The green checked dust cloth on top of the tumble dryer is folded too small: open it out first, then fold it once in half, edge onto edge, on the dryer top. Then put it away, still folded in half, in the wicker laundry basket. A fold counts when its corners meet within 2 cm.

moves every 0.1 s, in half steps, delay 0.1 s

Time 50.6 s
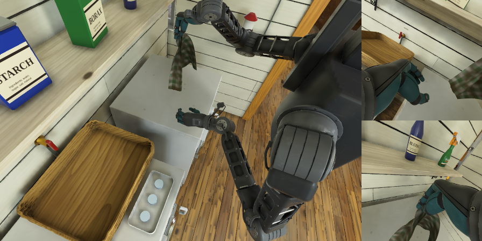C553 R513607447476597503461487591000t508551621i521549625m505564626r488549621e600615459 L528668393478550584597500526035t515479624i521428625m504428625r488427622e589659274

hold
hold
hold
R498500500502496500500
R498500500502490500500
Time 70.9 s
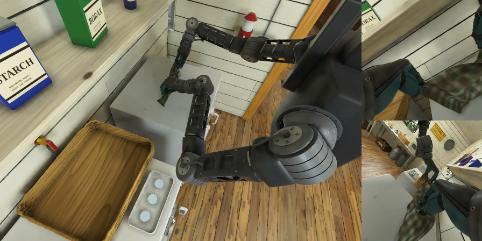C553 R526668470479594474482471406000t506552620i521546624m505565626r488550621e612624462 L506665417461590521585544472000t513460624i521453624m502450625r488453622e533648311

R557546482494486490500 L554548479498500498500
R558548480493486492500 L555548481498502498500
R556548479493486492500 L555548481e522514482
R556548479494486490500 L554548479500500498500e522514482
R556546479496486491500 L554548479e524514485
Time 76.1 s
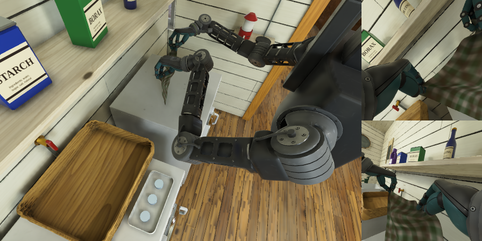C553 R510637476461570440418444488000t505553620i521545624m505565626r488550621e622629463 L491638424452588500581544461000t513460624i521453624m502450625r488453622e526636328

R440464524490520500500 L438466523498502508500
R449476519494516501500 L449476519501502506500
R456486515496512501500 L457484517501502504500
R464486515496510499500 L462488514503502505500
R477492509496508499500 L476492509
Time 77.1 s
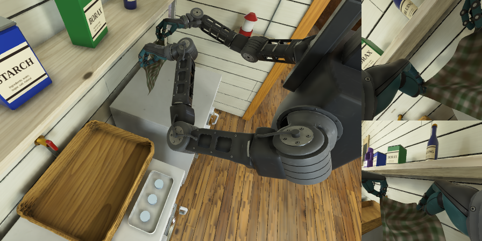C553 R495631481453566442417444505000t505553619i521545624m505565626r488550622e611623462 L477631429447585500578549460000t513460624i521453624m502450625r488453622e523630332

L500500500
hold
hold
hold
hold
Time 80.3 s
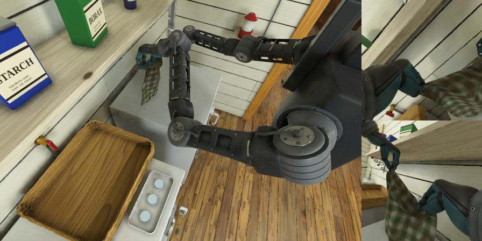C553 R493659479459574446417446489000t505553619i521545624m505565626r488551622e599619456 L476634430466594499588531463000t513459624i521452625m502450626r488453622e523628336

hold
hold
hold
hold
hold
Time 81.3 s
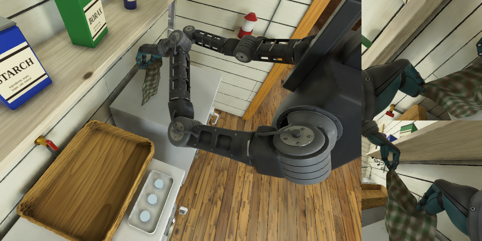C553 R493659479459574446417446489000t505553619i521545624m505565626r488551622e599619456 L475634430466594499588531463000t513459624i521452625m502450626r488453622e523628336

hold
hold
hold
R536516485505486503500 L536514485500498500500
R572530469511472506500 L574530471502496500500
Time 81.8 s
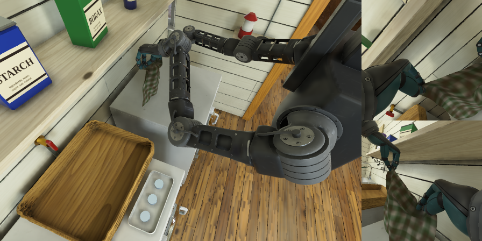C553 R495659478460574446418445486000t505553619i521545624m505565626r488551622e601621456 L477635429466594499588531464000t513459624i521452625m502450626r488453622e524629335

R597546460513466507500e571556513 L598548462504496499500
R592546463511466506500 L594552461
R585544467511466506500 L587556466504498499500e527546461
R582546471510464508500 L585560465504496501500
R581550475510464508500 L583568465504496499500
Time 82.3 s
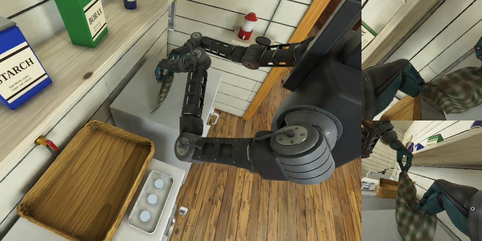C553 R518671469472578444430443457000t505553619i521545624m505565626r488550622e616632458 L501648420466594501589533467000t513459624i521453625m502450626r488453622e531642326

R576550478511464506500 L583570467
R572550481511464506500 L579572468502498498500
R568552480511464506500 L579576468504496499500e536534465
R565554482511466506500 L576580470504496499500
R563554483511466506500 L572582469502496498500
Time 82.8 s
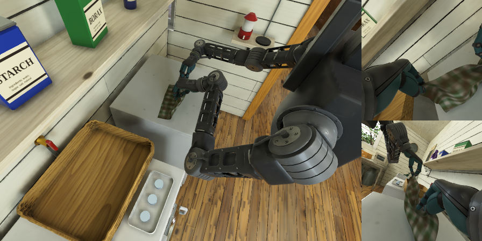C553 R537684464484582445451445433000t505553619i520545624m505565626r488550622e620634457 L521668412466594504590533471000t513459624i521452625m502450626r488453622e541652316

R561552483511466506500 L570582470502496498500
R557550482511464506500 L568584472504496499500
R553548483511464506500 L565586473e535520473
R549546484511466506500 L563584475504498499500
R544542485511466506500 L556580477504496501500
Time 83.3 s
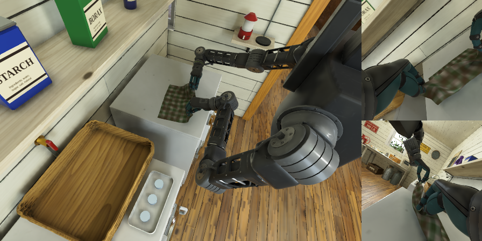C553 R552697459495586449478449417000t505553619i520545624m505565626r488550621e620636456 L538689405467594506591534474000t513459624i521452625m502450626r488453622e551658309

R543540483513466507500 L554576479504496499500
R536534483513466507500 L547566482504498499500
R532530484511468506500 L536556483504498499500
R523522489505478503500 L530542486
R520518492 L523530491e511502498
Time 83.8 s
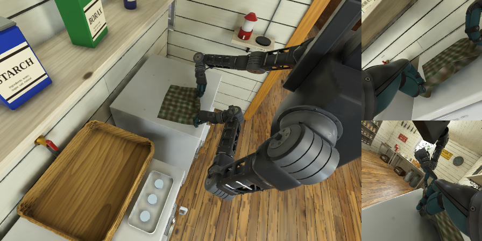C553 R561706456502590457504457410000t504553619i520545624m505565626r488550621e621637455 L550705400467594508591534477000t514459624i521452625m502450626r488453622e559661305

R515512495 L515518495e504500501
R509508496 L509512498
R502502498
hold
hold
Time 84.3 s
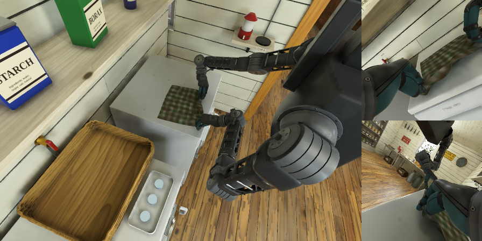C553 R563707455503590457505456410000t504553619i520545624m505565626r488550621e623638455 L552708400467594508591534477000t514459624i521452625m502450626r488453622e560661305

hold
R511500496498500502500 L507502495501500506500
R520500492496502501500 L514502493504500511500
R529502490496502501500e538508506 L520504492505500513500
R526502491496502501500e535506508 L520504492505500513500
R524502493494502501500 L518504494505500515500
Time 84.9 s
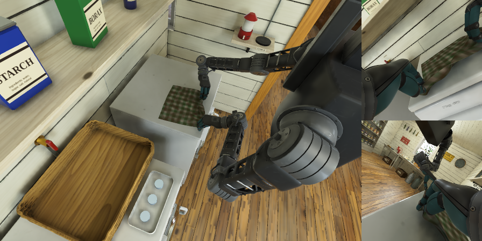C553 R567708453502589454504454411000t504553619i520545624m505565626r488550621e629640456 L554708398460591510588541478000t514459624i521452625m502450626r488453622e562661305

R522502493 L518504494503500513500
R516500493496502499500 L511504494502500509500
L505502497
R500500500
hold
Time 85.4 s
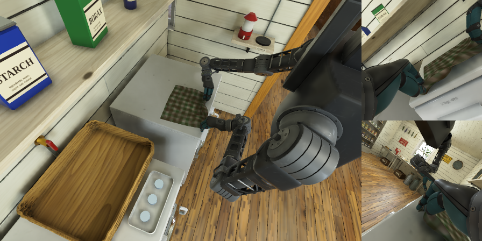C553 R571707452501588452503452413000t504553619i520545624m505565626r488550621e633641456 L557708398453587512585549479000t513459624i521452625m502450626r488453622e564662305

hold
hold
hold
R502500500506502501500t513517492i499489495m499491496r500504501 L500502498497500495500t505471486i498515493m503507496r499496501
R503500503512504501500t511491503i501512502m499505499r499518503 L500502498496502489500t502496497i500492501m501490500r498481503
R505500503515506499500t511462506i501537503m499519500r499535502 L500502498495502487500t501527502i501466503m501466502r498464501
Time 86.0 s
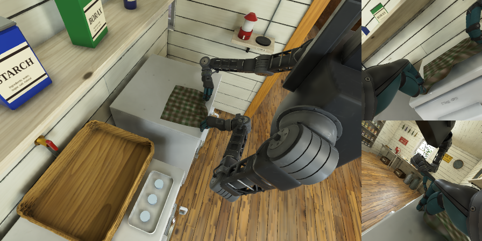C553 R571708453500589455502455411000t504553619i520546624m505567626r487554622e636641456 L557709397456589511587545478000t514460624i522450625m503447626r486447623e563662305

R503500503515508499500t510454506i501544501m499522499r500538500 L500500500495502487500t501537501i500463501m501462499r500462499
R503500503515508499500t508453502i500536499m499519499r501529497 L500500500495502487500t501538500i499472499m502470498r501476497
R505500505515506499500t502477499i500516498m500512499r501513497 L500498500497502485500t500521498i499483497m501487498r502489498
R508500510515508499500m500504500r500503499 L505500497497502487500t500507499i499492499r501496499
R513502515515510499500t499493499 L511498496496502489500t500501500
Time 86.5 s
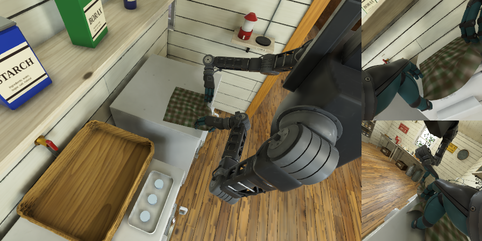C553 R572707454499595467496467406073t516504625i521592625m504592625r487593621e644640458 L558709397468594508591533475074t515499624i521410625m504408625r487409622e563662303

R516502520513512497500 L517500496496502489500i500499500
R514502519513512497500t500498500 L515498495496504489500t500499500
R512500519515512499500t500501500 L514500493496504489500e495498493
R512500519515512499500t500502500 L514498493496502489500e495498495
R514500519515512499500t500502500 L515498495496502489500
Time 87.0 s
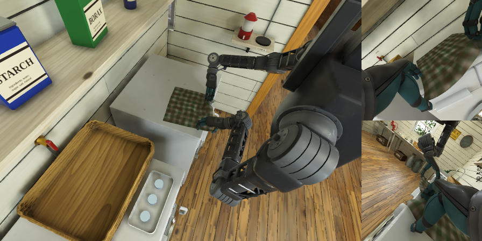C553 R576708460498598480485480403076t515501624i521592625m504592625r487592621e652638460 L562709395477597506593523472074t515498624i521409625m504408625r487408622e563662301

R512502519515512499500 L515500495496502489500
R512502519515512497500 L516500493496504489500
R512494519513512497500 L514494493496504489500
R508460512 L509460498
R503432505502504500500 L502432498
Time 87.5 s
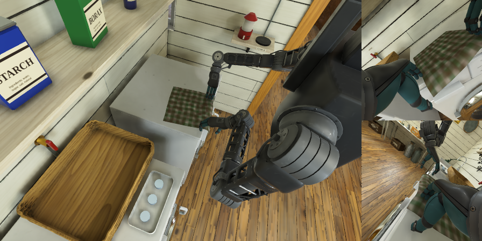C553 R578705465498600491476491403075t515502624i521592625m504592625r487592621e659635462 L566706394486599504594514469074t515498624i521409625m504408625r487408622e563662300

R502444498499516504500 L500444502502500502500
R505478495496530507500 L500478502501500504500
R508500490494536507500 L502498500501500506500
R508502492494538509500 L502502502503500507500
R506500493494540509500 L499500504503500507500
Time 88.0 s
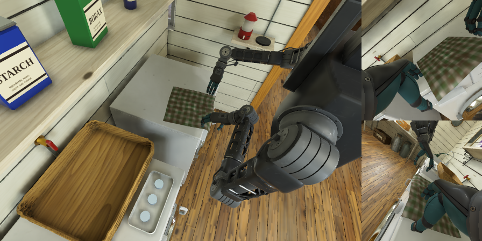C553 R579698463491599491454487412075t515502624i521592625m504592625r487592621e671632461 L566699394482598505593518469074t515498624i521409625m504408625r487408622e563662300

R506500493494540509500e554484487 L500500502503500507500
R506502493496538509500 L502500502503502507500
R506502493496538509500 L500502502503502507500
R506502491494538509500 L502502502503500507500
R506500493494538507500 L502500502503500507500
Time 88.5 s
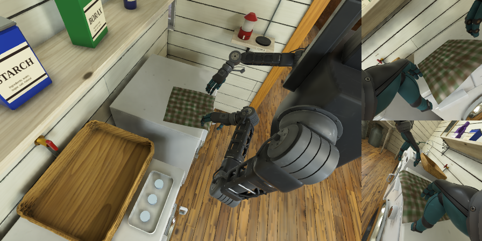C553 R580698461480598491428479433075t515502624i521592625m504592625r487592621e684628457 L566699395477597507592524469074t515498624i521409625m504408625r487408622e563662301

R508500493496538507500 L501500504503500507500e492500507
R506502493496540509500 L499500504503502507500
R506502491496540509500 L500500502503502507500
R506502491496538507500 L500500500503500507500
R506502493496538507500 L500500502503500507500
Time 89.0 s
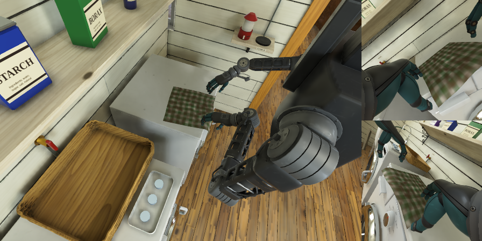C553 R581698460471596496412472462075t515502624i521592625m504592625r487592621e695626450 L566699396471595510590530469074t515498624i521409625m504408625r487408622e562662302

R506502493496538509500 L501500504503500507500
R506502491496538509500 L502500502503502507500
R506502491496538507500 L502502502501502506500
R502500490494538507500e523516452 L500502502503500507500
R500500490494538509500e523556396 L499500504503500507500
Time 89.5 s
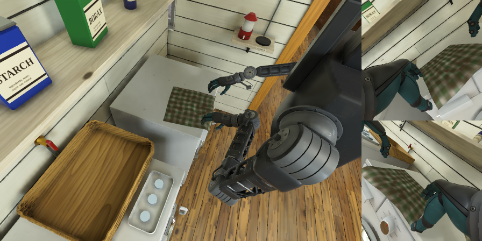C553 R582698458464593504407465494075t515502624i521592625m504592625r487592621e701626443 L566699397466593512588536469074t515498624i521409625m504408625r487408622e562662303

R503502486496540509500 L500500500503500507500
R505504487496540509500 L500500500503502507500
R506500493496540507500 L500500502503502507500
R503500495496536507500
R501502494497522503500 L500500502501500504500
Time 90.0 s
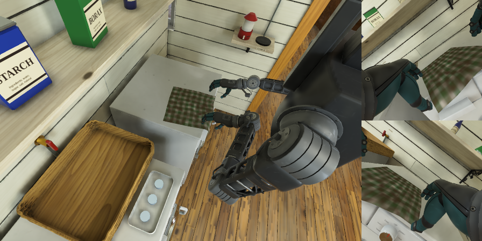C553 R583698456460591513413458528075t515502624i521592625m504592625r487592621e700643405 L565699397461591514585542469074t515498624i521409625m504408625r487408622e562661303

R500500498500508502500
hold
hold
hold
hold
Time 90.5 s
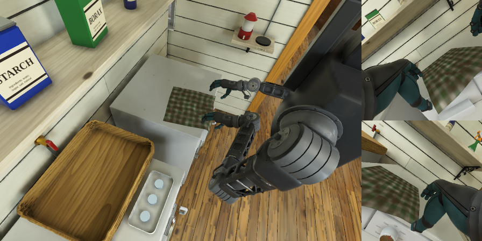C553 R583698456460591514415457531075t515502624i521592625m504592625r487592621e699644401 L565699397460590514585543469074t515498624i521409625m504408625r487408622e562661303

R510528502503500507500 L500520508499500496500
R520554504505500513500 L499540516497500493500
R527568506505502513500 L499550522498500491500
R525560509505502513500 L502544521500500492500
R515548505 L499536512
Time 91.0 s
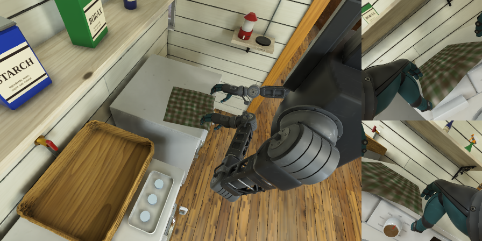C553 R587709457452586518420449530075t515502624i521592625m504592625r487592621e704637418 L566708401464593513587538469074t515498624i521409625m504408625r487408622e564662306

R511534505 L499528506
R504524499 L501522504
R500520498500500500500 L500518500
L500510500e495500503
hold
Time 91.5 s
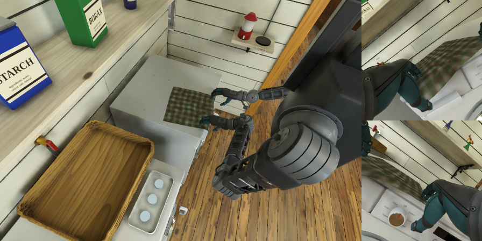C553 R589716457450585518420447529075t515502624i521592625m504592625r487592621e702637424 L566713402465593513587537469074t515498624i521409625m504408625r487408622e565662307

R500500500
hold
hold
L500502500
R498502500 L500504500
R498504500 L500504500
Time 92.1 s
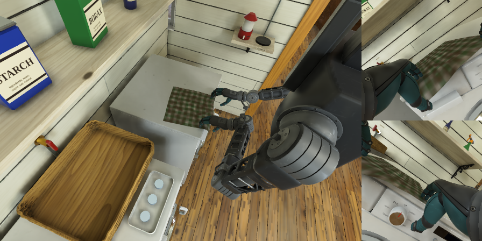C553 R589716457450585518420447529075t515502624i521592625m504592625r487592621e702637424 L565713402465593513587537469074t515498624i521409625m504408625r487408622e565662307

R500506500 L500504500
L500504500
R500506502 L502504500
Ri500499500m500499500 L502504500
R500504500 L500504500
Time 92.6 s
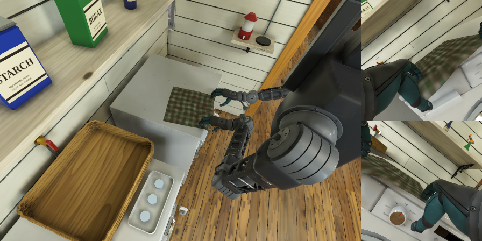C553 R588717457450585518421447529076t515502624i521592625m504593625r487592621e702637425 L566714402465593513587537469074t515498624i521409625m504408625r487408622e565662307

Rm500498500
hold
L500500498
Ri499498501m500498500
Rm500497500
L500502500
L500504500
hold
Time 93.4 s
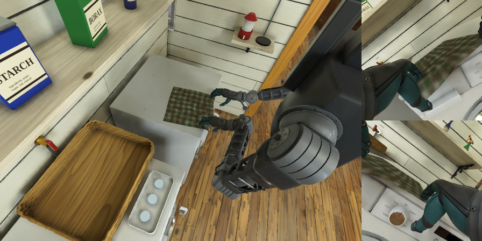C553 R588717457450585518421447529075t515502624i521592626m504592625r487592621e702637425 L566715402465593513587537469074t515498624i521409625m504408625r487408622e566662307

L500504498m500501500
hold
Ri500497500
Rm500497500
hold
Rm500497501 L500504500m500502500
L493504503i500501500
L485504505
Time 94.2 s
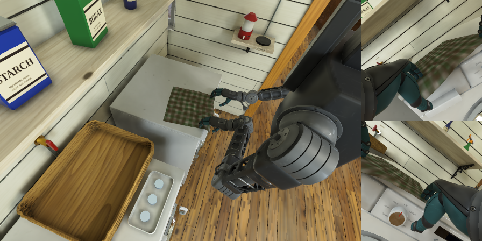C553 R588716457450584518421446529075t515502624i521591625m504592626r487592621e702637425 L565715402465593513587538469074t515498624i521408625m504408625r487408622e566662307

R502506498i501498500 L478504507i501501500
L474504507
L472504508m500501501
L474502507
Ri500498500m500497500 L483494504
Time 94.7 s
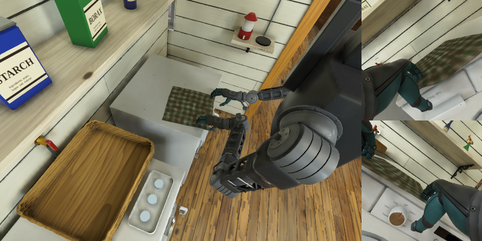C553 R588716458450584519421446529075t515502624i522591625m504592626r487592621e702637425 L559715404465593513587538469073t515498624i522409625m504409625r487408622e563661308

L496484499
L518488492502500509500i499500500
L538502486506500518500m500499500
Ri499499500m500497500 L551512482507500522500
L547512484508500520500e526502512
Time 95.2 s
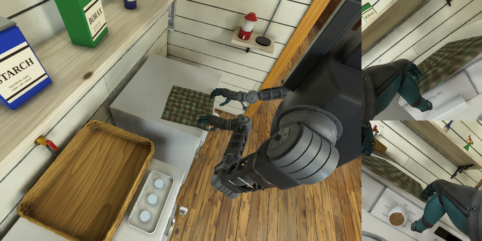C553 R588716457450584519421446529075t515502624i521591625m504592625r487592621e702637425 L564714402456588516583547470073t515498624i521409625m504409626r487408622e567662308

L531512490505500513500
L511514496
hold
L500504498
hold
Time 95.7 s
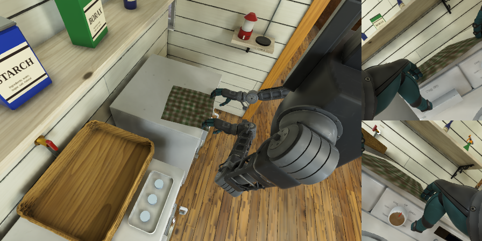C553 R588716458450584519421446529074t515502624i521591625m504591625r487592621e702637425 L568716401451585518580552471073t515498624i521409625m504409626r487408622e569662310

hold
L505502497
Ri500499500 L510502494
L512504492
Ri500500501m501497500 L507504495
L502506498
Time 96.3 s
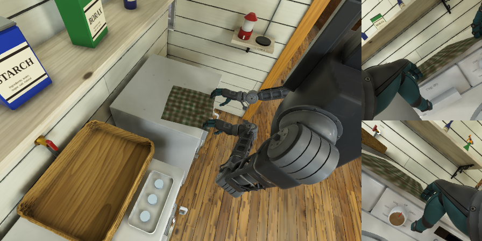C553 R588716458450584519421446529075t515502624i521591625m504591625r487592621e702637425 L570717400451585518580553471074t515498624i521408625m504408626r487408622e570662309

hold
R502506498
Ri501499500 L500504498m500502499
Li501501500m500503499
Rm500497500
Li501502501
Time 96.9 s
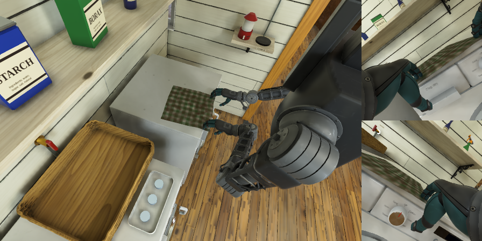C553 R588716458450584519421446529075t515502624i521592626m505591625r487592621e702637425 L570717400450585518580553471074t515498624i521407625m504408625r487408622e570662309

Ri500498500
Rt500506500i500496500m499494500r500494500 L500502498t500495500i500507501m500506501r500505500
R503504497m499495500 L498502500i500505500
R505502497t500506500i500496500r500495500 L498500500t500495500i500504500r500505500
Rt500505500i500496500m500495500r500495500 Lt500496500i500504500m500505500r500505500
R504502499t500505500i500495500m500495500r500495500 L498500498t500496500i500504500m500505500r500505500
R502500498t500505500m500495500r500495500 L496500499t500496500i500504500r500505500
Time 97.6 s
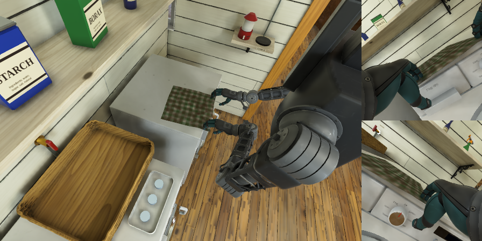C553 R588716458450585518421447529064t515510624i521589625m504589625r487584621e702637425 L569716400450585518580553471063t515491624i521412626m504412625r487416622e570662309

Rt500504500i500495500m500495500r500495500 L498500500t500496500i500504500m500505500r500505500
R505500497t500504500i500495500m500495500r500495500 L498498500t500496500i500505500m500505500r500505500
Rt500504500i500495500m500495500r500495500 L498498500t500496500m500505500r500505500
R502498498i500495500m500501500r500495500 L498498500t500496500i500505500m500505500r500505500
R502498498t499503500i500495500r500495500 L498498500t500496500i500505500m500505500r500505500
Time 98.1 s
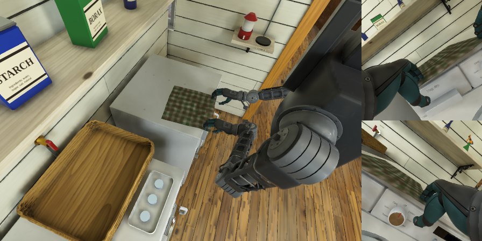C553 R589715457450585518420447529053t516516624i521584625m504585625r487576621e703636424 L569715400451585518580553471052t515485624i521417625m504417625r487424622e569662309

Rt499503500i500495500m500502500r500495500 L498498500t500496500i500505500m500505500r500505500
R502498498t500503500i500495500r500495500 L496498501t500496500i500505500m500505500r500506500
R498498500t500498500i500495500r500501500 L496498501t500496500i500505500m500505500r500506500
R496498501i500495500r500502500 L496498501t500496500i500505500m500505500r500506500
R495498503i500495500 L496498501t500496500i500505500m500505500r500506500
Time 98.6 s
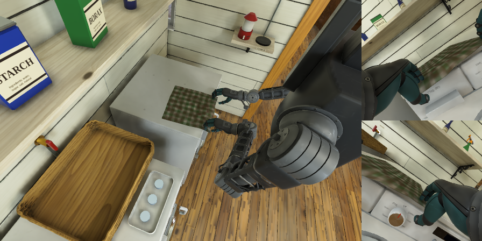C553 R589715457450585518420447529050t515517624i521578625m504586625r487573622e703637423 L568715401451585518580553471040t515479624i521425626m504424625r487431622e569662309

R495496503i500495500 L493498503t500496500i500506500m500505500r500506499
R496496501i500495500 L493498503t500496500i500506500m500505500r500507499
R494498501i500495500 L493498503t500496500i500506500m500505500r500506500
R494498501i500495500 L494500501t500496500i500506500m500505500r500505500
R493496503i500494500 L494500501t499495500i500506500m500505500r500505500
